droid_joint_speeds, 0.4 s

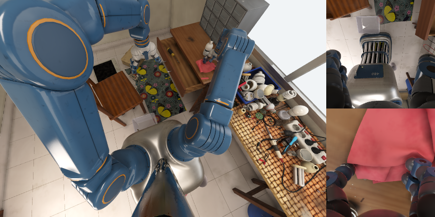R joints 37 59 -13 49 -3 57 -66, 480 -593 158, 2 -2 -100, 91 41 1, 75, tips 0 -51 116, 15 47 117, -15 47 118. L joints -47 42 -15 87 -7 64 128, 438 -88 387, 0 0 -100, 0 -100 0, 115, tips 0 72 116, 15 -71 117, -15 -71 117. Torso joints 120. Camera 32 -20 813, 34 -13 -93, -36 -93 0

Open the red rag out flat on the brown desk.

[0.01, 0.00, 0.01, 0.01, -0.01, 0.00, -0.03, 0.00, 0.000, -0.011, 0.003, 0.001, 0.046, -0.014, 0.000, 0.023, 0.000, 0.00, 0.00, 0.00, 0.01, 0.00, 0.00, 0.00, 0.00, 0.000, 0.000, 0.000, 0.000, 0.000, 0.000, 0.000, 0.000, 0.000, 0.000]
